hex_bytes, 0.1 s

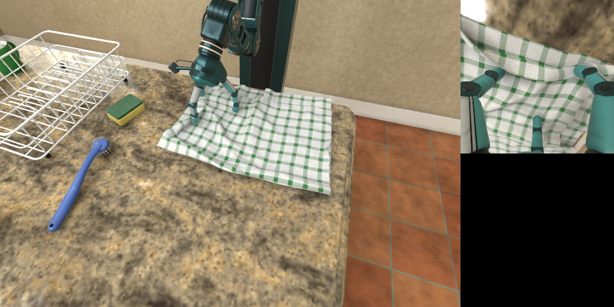R -77 480 555, -4 100 -5, 57 7 82, 129, tips 0 -69 153, 65 38 152, -64 37 152. Camera 498, -3 79 61, 100 4 0

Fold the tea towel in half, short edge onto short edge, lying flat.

8117F68028008008000918007F28008008008007F18097FF
